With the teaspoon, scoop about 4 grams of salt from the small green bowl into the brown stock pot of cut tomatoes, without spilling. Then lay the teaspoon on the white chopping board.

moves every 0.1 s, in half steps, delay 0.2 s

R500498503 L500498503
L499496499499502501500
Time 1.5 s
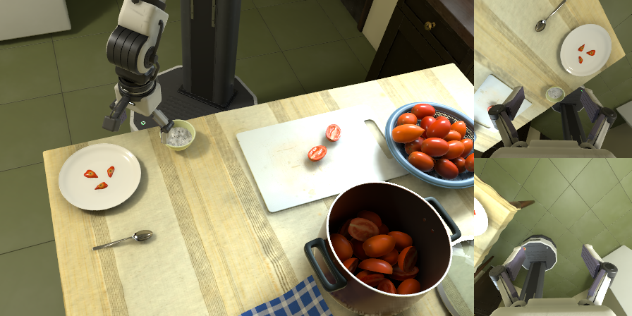C554 R352691459500600500410500543096e380590517 L464691405500600500410500543096e492590464

L498496493496506504500
R503498503 L496494480491514510500
R503498503 L493492469487522515500
L490490461482526519500
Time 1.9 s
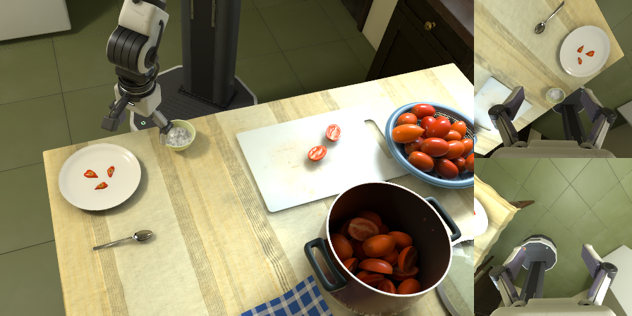C554 R352691459500600500410500543096e380590517 L464691404497600498412499547096e493590463

L488490457481528521500
L488490454480530522500
L488488454480532522479
L488488454480532522500
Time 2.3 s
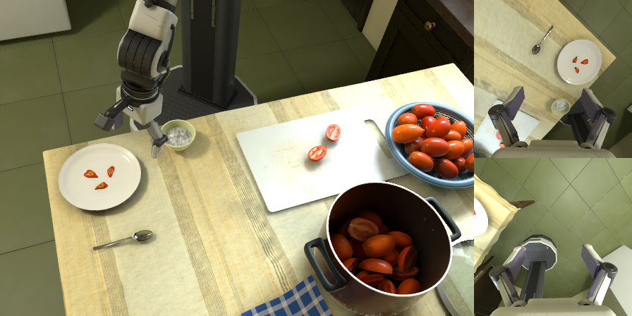C554 R353691459500600500410500543096e380590517 L461689395482598488423494563096e497591461

L487488455481530524460
L487488455481530524460
L487488455480530522481
L488490457480532522500
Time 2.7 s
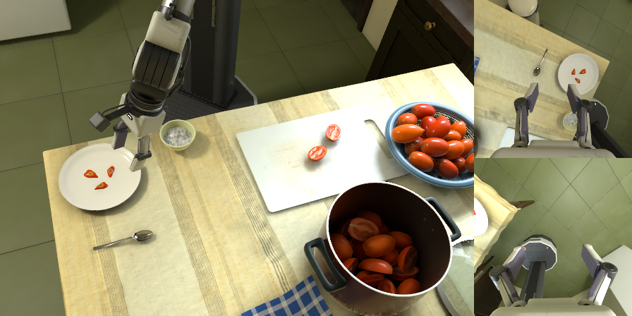C554 R353691459500600500410500543096e380590517 L458687385465592482439492579040e502595458

L488488457478532524500
L488488457481530524500
L488488459481528524500
L489490468484524518500
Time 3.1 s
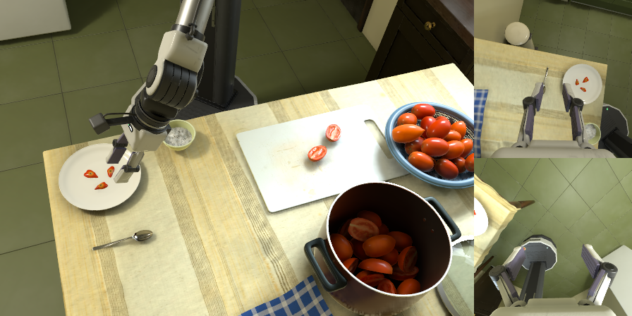C554 R353691459500600500410500543096e380590517 L455685376448583480458496591036e506603454

L492492479488518513500
L495494490492510509500
hold
hold
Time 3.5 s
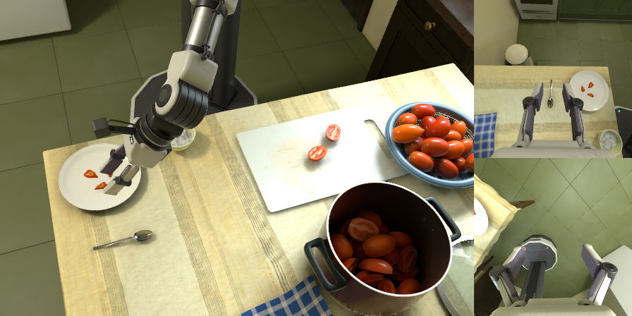C554 R353691459500600500410500543096e380590517 L454684370438576481471500596036e507613452

hold
L500498506
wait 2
L500496508
L501496511
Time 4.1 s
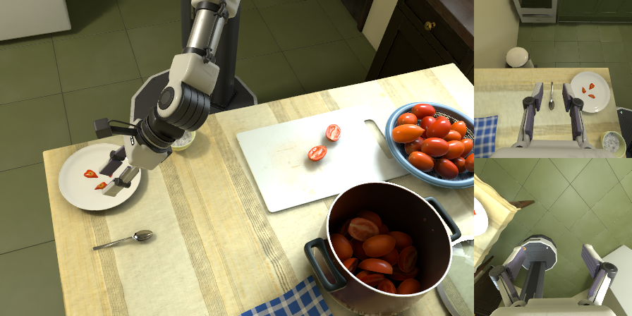C554 R353691459500600500410500543096e380590517 L454684370437575481471500596036e508614452

hold
hold
hold
hold
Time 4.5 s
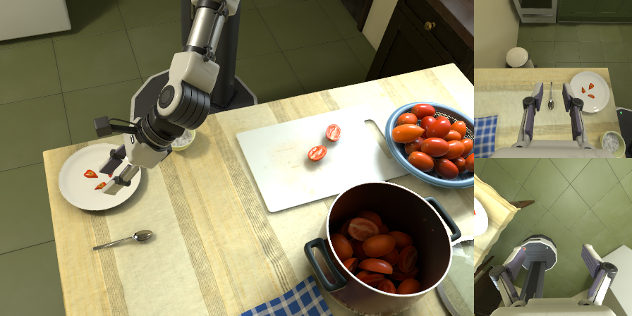C554 R353691459500600500410500543096e380590517 L453684371437575481471500596036e508612452

R500502503 L500500506
R500510503e498524496 L502508507e499532499
R500522503e498536496 L503520506e499544499
R500532503e498546496 L502532504e499556499
R500542503e498552496 L500540503e497562497
R500552503e497562494 L500552506e497570497
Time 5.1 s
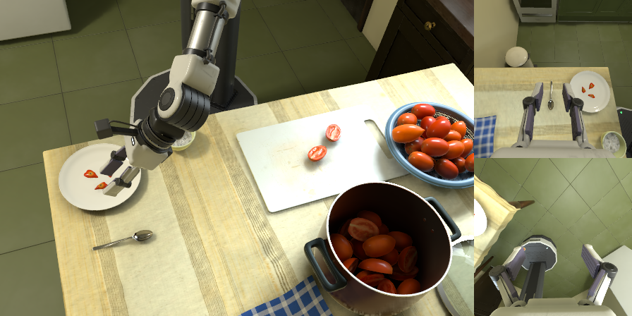C554 R353694459500600500410500543096e380594517 L454687371437575481471500596036e508617452

R500558503e497566494 L500556506e497574497
R500552503e497562494 L500552506e497570497
R502546504e498558496 L500544506e497566497
R502542504e498556496 L502542507e499564499
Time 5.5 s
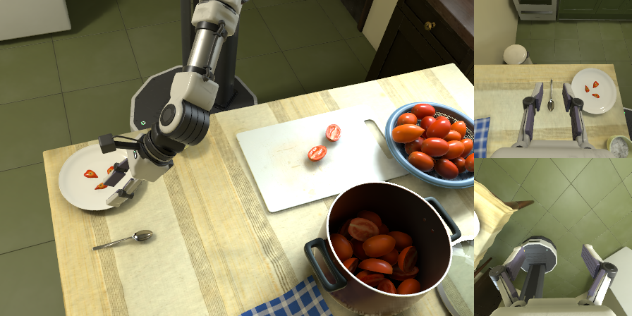C554 R353705459500600500410500543096e380604517 L454698371437575481471500596036e507627452

R502544504e498560496 L502544507e499566499
R500548503e498562496 L502548504500500500500e499570499
R499550501e497562494 L502548504e499570499
R500546503e498558496 L500544506e499564499
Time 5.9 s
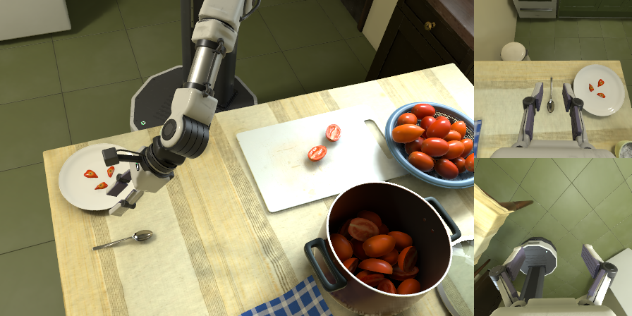C554 R353714459500600500410500543096e380614517 L454707371437575481471500596036e507637452

R500544503e498556496 L500542506e499560499
R502540504e498554496 L500540506e499560499
R501540501e498554496 L502540504e499560499
R501542501e498554496 L502540504e499560499
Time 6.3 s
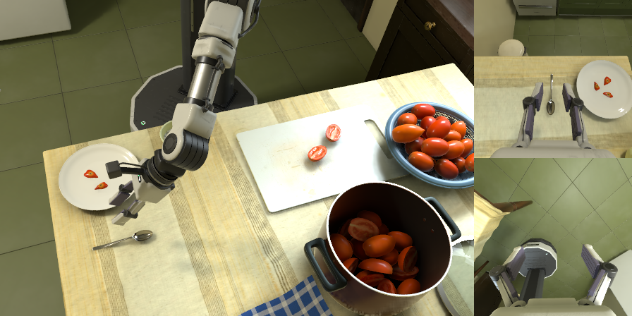C554 R353724459500600500410500543096e380623517 L454717371437576481471500596036e507646452

R500540503e498552496 L502538504e499556499
R500538503e497550497 L500536506e499554499
R500536503e497550497 L500536506e499556499
R500540503e498554496 L500540506e499558499
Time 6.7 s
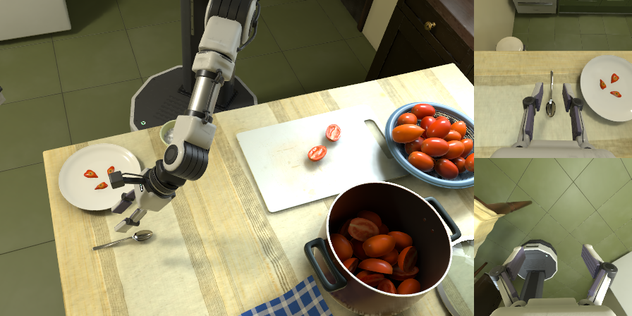C554 R353732459500600500410500543096e380631517 L454725371437576481471500596036e507654452

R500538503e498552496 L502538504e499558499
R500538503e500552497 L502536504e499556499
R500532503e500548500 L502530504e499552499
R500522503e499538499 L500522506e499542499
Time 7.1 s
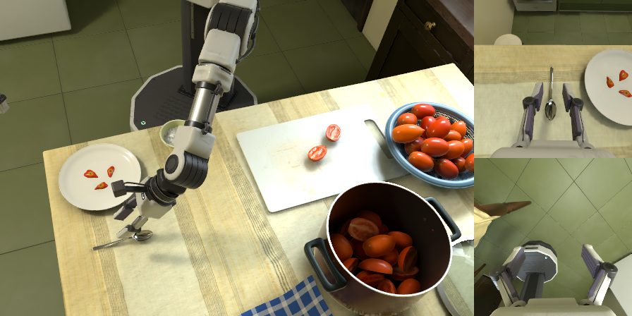C554 R353740459500600500410500543096e380639517 L454733371437576481471500596036e508662452

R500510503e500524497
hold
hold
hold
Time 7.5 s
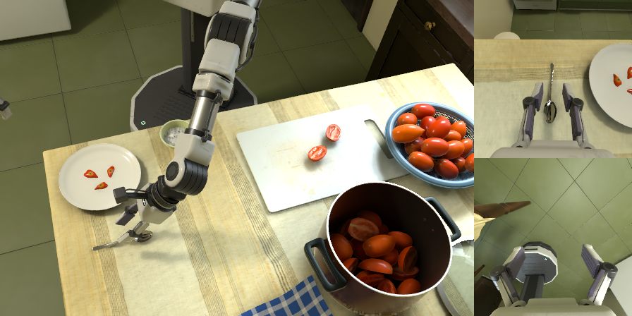C554 R353744459500600500410500543096e380643517 L454737371437575481471500596036e508665452

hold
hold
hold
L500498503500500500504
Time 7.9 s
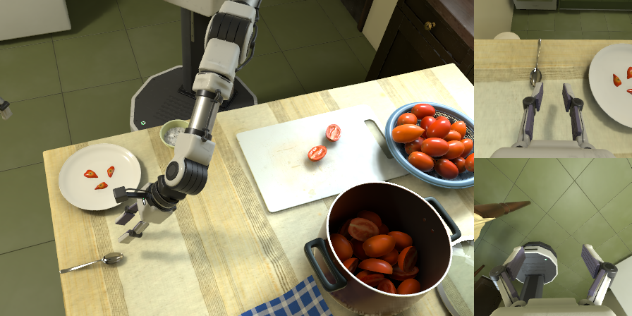C554 R353744459500600500410500543096e380643517 L454737371437576481471500596036e508665452

L500498500499496501500
L497500494497490503508
L494502489496482504500
L491506481497476506505
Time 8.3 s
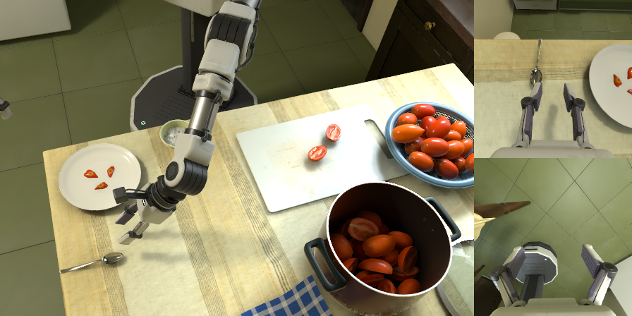C554 R353744459500600500410500543096e380643517 L453737370437575480469500595043e507665452

L489506474496470507500
L489506471496466507500
L489506474496466507500
L489506476496470507500
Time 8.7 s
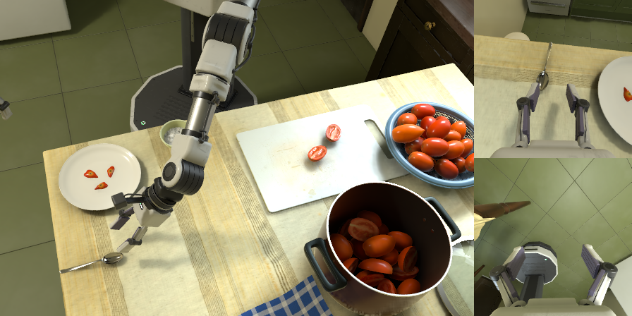C554 R353744459500600500410500543096e380643517 L451738365439572468454500589049e505667453

L492504482495478506500
L494502489496484504500
hold
hold
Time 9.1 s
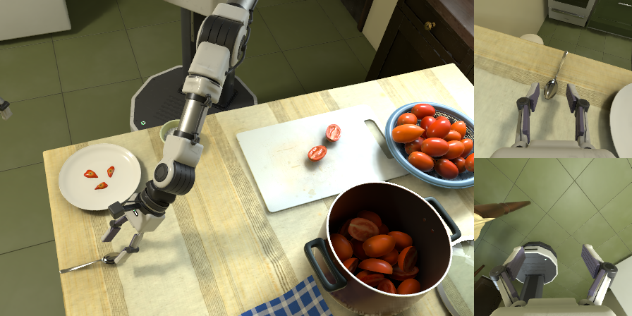C554 R353744459500600500410500543096e380643517 L449740360442569455439500579049e503669453

hold
hold
hold
L502506504
L500514503
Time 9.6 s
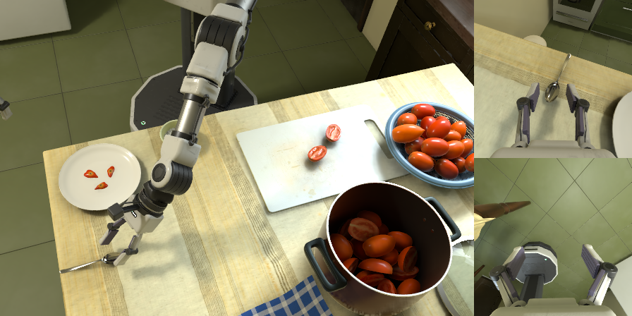C554 R353744459500600500410500543096e380643517 L449740360443568454437500577049e502669453

L500522503
L502522504
L502516504
L503510506
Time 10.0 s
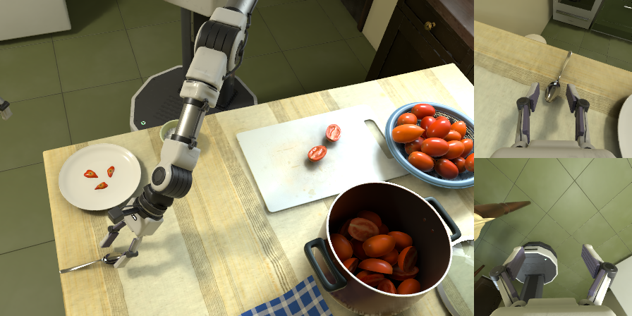C554 R353744459500600500410500543096e380643517 L449744359443568454437500578049e502673453

L502504504
hold
hold
L502498507500500500472
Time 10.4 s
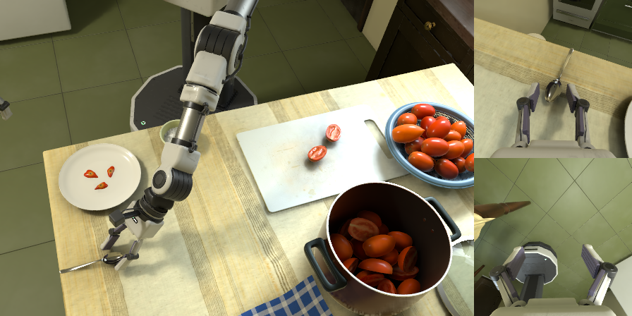C554 R353744459500600500410500543096e380643517 L449745359443568454437500577049e502675453

hold
hold
hold
hold
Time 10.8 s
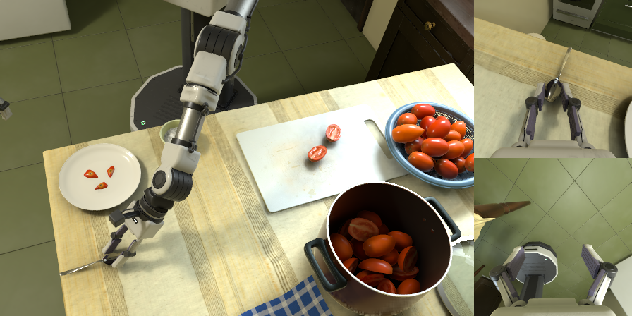C554 R353744459500600500410500543096e380643517 L449745359443568454437500577028e502675453

hold
L505492507
L506486508
hold
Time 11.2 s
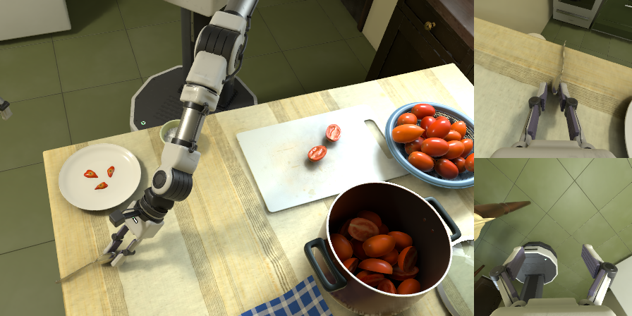C554 R353744459500600500410500543096e380643517 L449745359443568454437500577021e502674453

L503494508
hold
hold
hold
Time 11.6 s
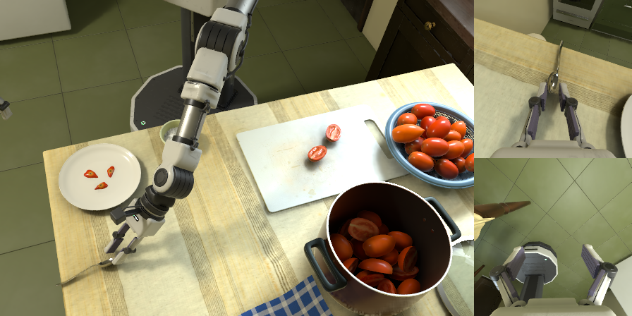C554 R353744459500600500410500543096e380643517 L450744360443568454437500577021e503672453

hold
hold
L502494504500500500509
L500490506500500500514
L500482506
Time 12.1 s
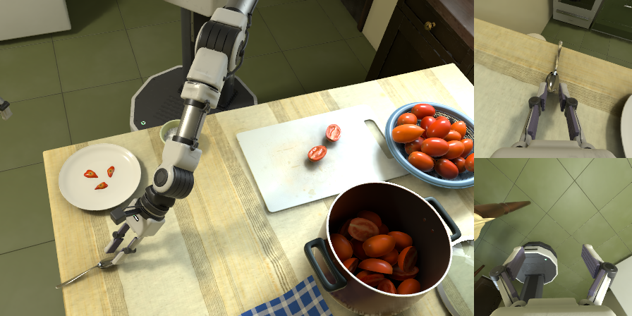C554 R353744459500600500410500543096e380643517 L450744360443568454437500577021e503672453

L497480506500498500500
L489482506500494500500
L478490510499492499500
L469496507499488499500
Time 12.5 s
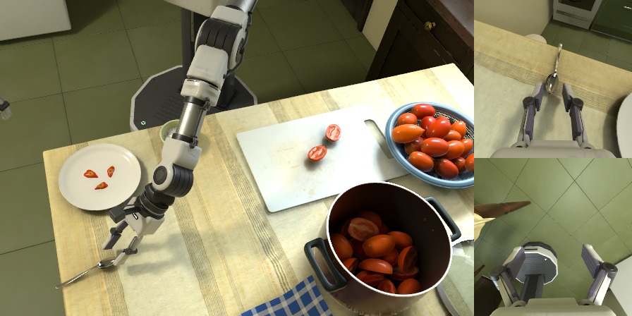C554 R353744459500600500410500543096e380643517 L449741360444568453436499577035e502669453

L466500507500488500500
L475502507500490500500
L483502506499492501500
L493500507
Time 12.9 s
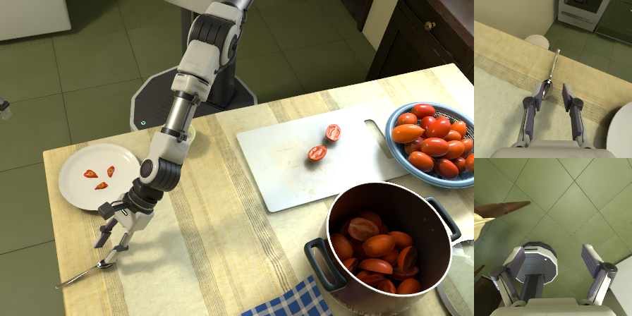C554 R352744459500600500410500543096e380643517 L443741360447568449431500572035e497669455

L499500507
hold
hold
hold
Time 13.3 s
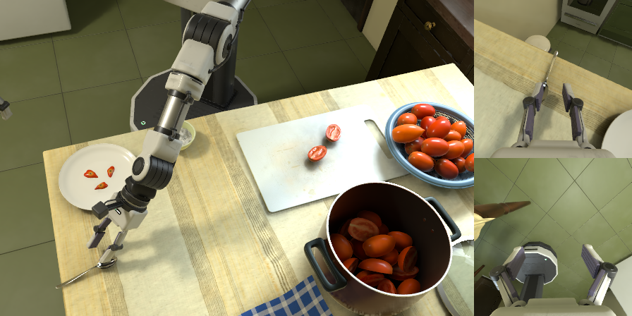C554 R353744459500600500410500543096e380643517 L441742360449568448429500570035e496669455

hold
hold
L504498504
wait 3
L502500507
L502506507
L505512507
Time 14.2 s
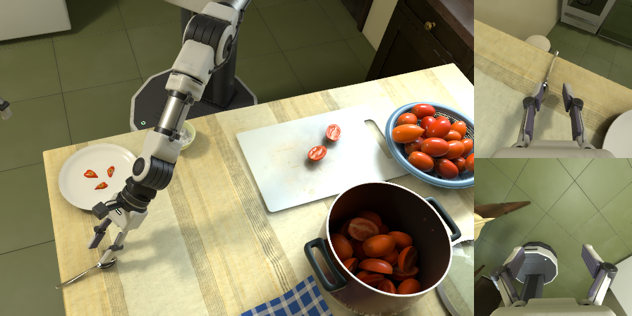C554 R353744459500600500410500543096e380643517 L442742360448568448429500570035e496670455

L506514508501502499500
L515510513501504499500
L522504517501506499500
L529498521503508497500
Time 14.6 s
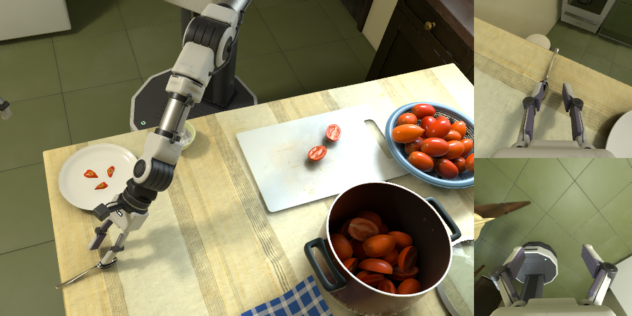C554 R353744459500600500410500543096e380643517 L442744361448569449429500571035e497671455

L531498525503508497500
L533498530503510497500
L537498534504510496500
L541498538504510496500
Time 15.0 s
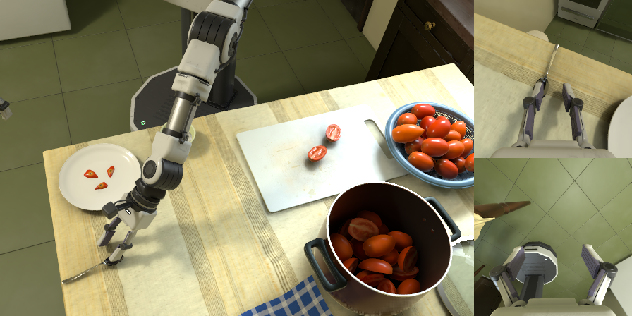C554 R353744459500600500410500543096e380643517 L447745364447570452433500574035e500665454

L542498541504508496500
L542498541504508496500
L537498539504508496500
L531496537504506496500
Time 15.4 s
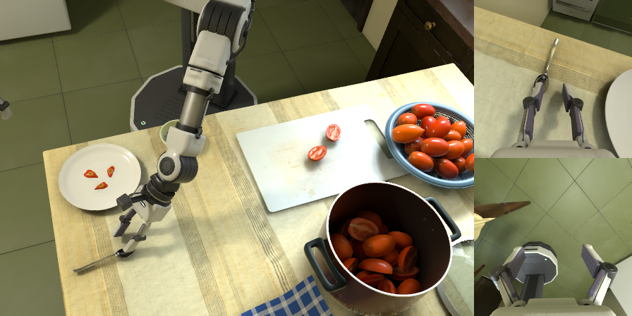C554 R353744459500600500410500543096e380643517 L455745371446572457437500578035e506656454

L528490531504506496500
L516476518
L503466500
L488468475
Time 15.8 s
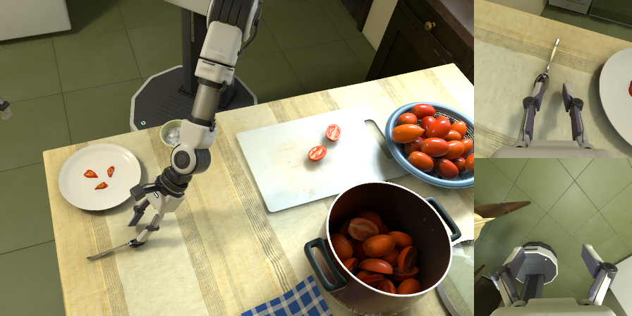C554 R353744459500600500410500543096e380643517 L461743377447575461441500581035e510650455

L480478457501500499500
L479490454
L484494464
L491494483
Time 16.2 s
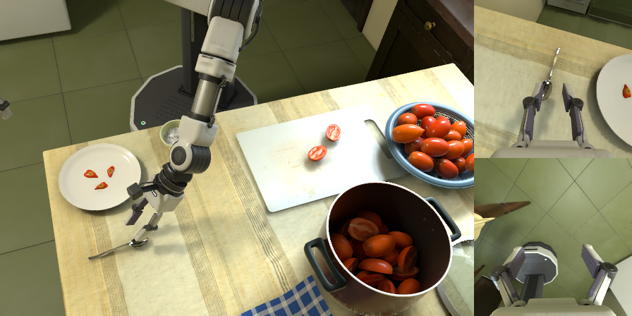C554 R353744459500600500410500543096e380643517 L459738371447576462441500581035e508655454

L497496497
L500496503
hold
hold
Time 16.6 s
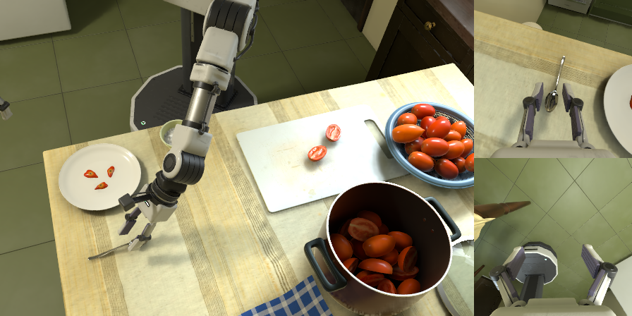C554 R353744459500600500410500543096e380643517 L457738367447576462441500581035e507658454

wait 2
L499498501
hold
L499498501
hold
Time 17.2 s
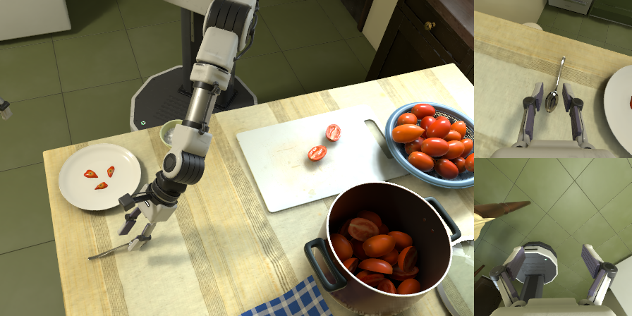C554 R353744459500600500410500543096e380643517 L457738366447576461441500581035e507658454

hold
L499498504499506501500
L497500503496512504500
L493502502496520507500
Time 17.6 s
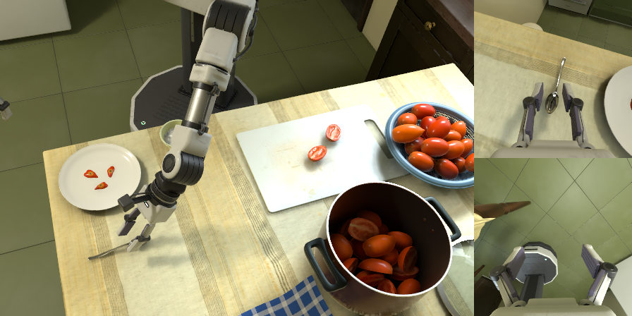C554 R353744459500600500410500543096e380643517 L457738366446575462442500582035e507659454

L489504501495526509500
L489510501495526509500
L492516500495522509500
L496522502
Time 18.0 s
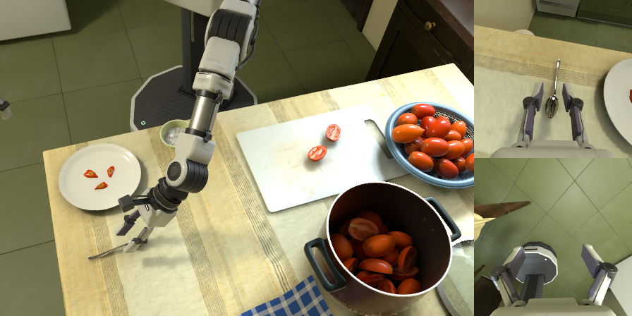C554 R353744459500600500410500543096e380643517 L455739366437572469455500589035e508666452

L500522503497506503500
L502516504499502501500
L500510506
hold
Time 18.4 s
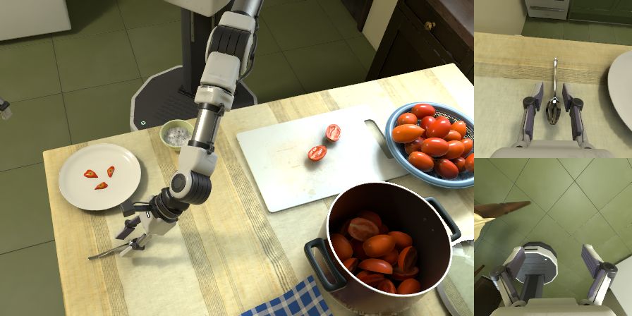C554 R353744459500600500410500543096e380643517 L454744365434570472461500592035e508674451

hold
hold
L502498504500500500465
hold
hold
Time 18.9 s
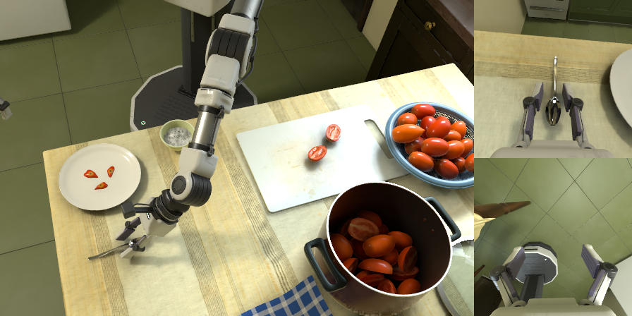C554 R353744459500600500410500543096e380643517 L454745365434569472461500592035e508675451

hold
hold
hold
hold
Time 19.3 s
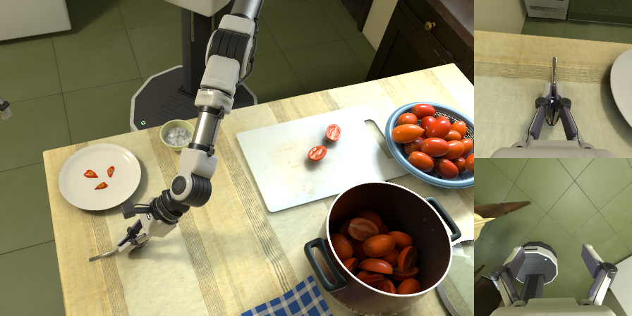C554 R353744459500600500410500543096e380643517 L454745365434569472461500592005e508676451

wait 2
L502498507
hold
L500498508
hold
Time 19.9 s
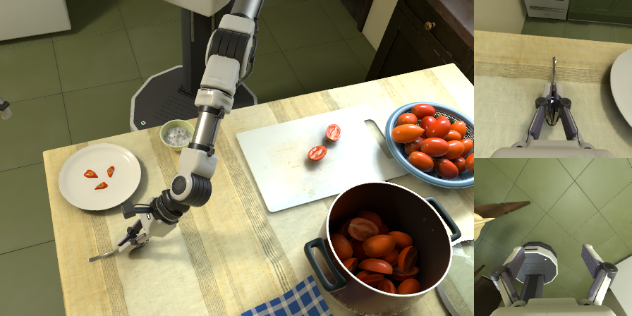C554 R353744459500600500410500543096e380643517 L454745365434569472461500592005e508675451

hold
hold
L503490508
L509484514500502500500
L524478524500506500500
